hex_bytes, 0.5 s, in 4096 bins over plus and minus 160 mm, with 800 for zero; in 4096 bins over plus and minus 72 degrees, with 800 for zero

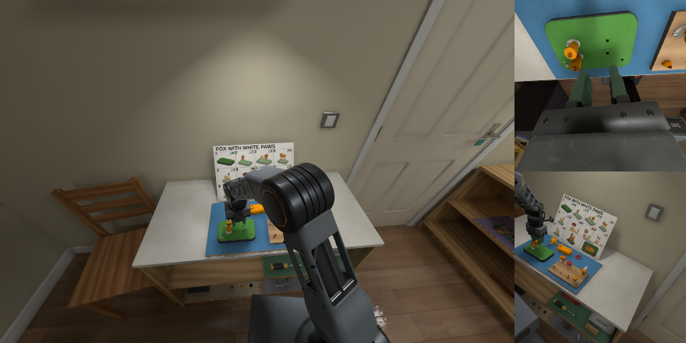R -77 637 418, -2 100 1, 98 1 19, 30. Base. Camera 761, 0 66 75, 100 0 0

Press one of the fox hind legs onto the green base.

881E498117F47FA64C8D1800800800
